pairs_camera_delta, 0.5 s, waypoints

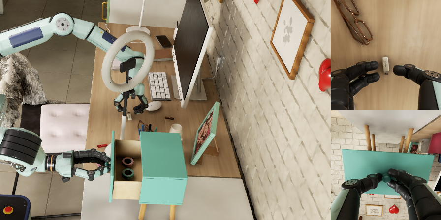R -224 206 1663, 99 6 13, -7 -59 80, 10, tips 0 -19 176, 15 14 178, -15 14 178. L -171 8 2179, -13 81 58, -98 -1 -21, 32, tips 0 28 159, 15 -26 160, -15 -26 160. Camera 2082, 13 -80 -58

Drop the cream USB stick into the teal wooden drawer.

R: position x=+0 y=+0 z=+0 grip=-10 thumb thumb_x=+0 thumb_y=+14 thumb_z=-5 index index_x=+0 index_y=-11 index_z=-4 middle middle_x=+0 middle_y=-11 middle_z=-4 | L: position x=-5 y=+28 z=+24 rotation rx=+0.1 ry=+0.1 rz=-0.1 thumb thumb_x=+0 thumb_y=-1 thumb_z=+0 index index_x=+0 index_y=+0 index_z=+0 middle middle_x=+0 middle_y=+0 middle_z=+0
